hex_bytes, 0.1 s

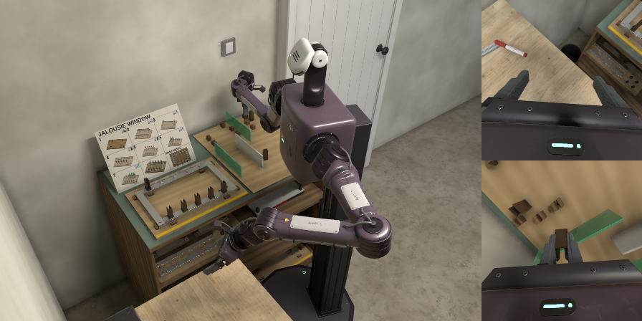R -1 1295 2005, -2 100 7, 9 7 -99, 15. L -112 1159 936, -62 77 17, 27 0 96, 110. Base. Camera 1425, -1 63 78, 100 2 0

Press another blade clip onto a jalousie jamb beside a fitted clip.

6E08D37E88367E46B2FEF7FD7FD7FE800800800000800800800
